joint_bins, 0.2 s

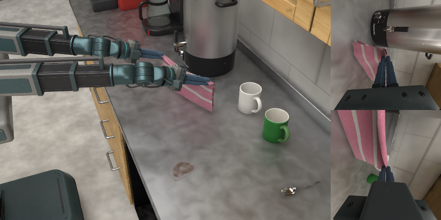R joints 20 94 94 40 -28 -142, 827 -370 151, 93 -1 -37, 36 14 92, 2. L joints -34 91 65 -55 -39 -21, 737 -137 153, 93 0 -36, 36 13 92, 2. Torso joints 630. Camera 351 -1346 890, 24 74 -62, 94 -34 -4

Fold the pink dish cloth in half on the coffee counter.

128 128 128 128 128 128 0 128 128 128 128 128 128 0 128
